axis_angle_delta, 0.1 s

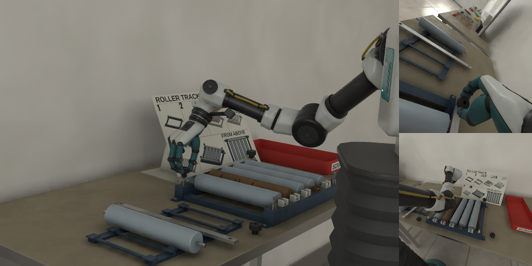R 541 -380 92, 1 0 -100, 67 74 0, 23, tips 16 27 124, 24 64 125, 7 66 125, -10 43 56, -22 42 51. Base. Camera 327 1306 532, 10 -98 -19, -99 -11 5

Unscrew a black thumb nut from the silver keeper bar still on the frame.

position: 0.1 0.0 0.0; rotation: 0.01 0.05 1.00 11.0; gripper: 0.8; thumb: 0.2 4.0 -1.9; index: -0.4 -1.9 -0.7; middle: -0.2 -1.9 -0.8; ring: 0.0 0.0 0.0; little: 0.0 0.0 0.0
base: 0.0 0.0 0.0
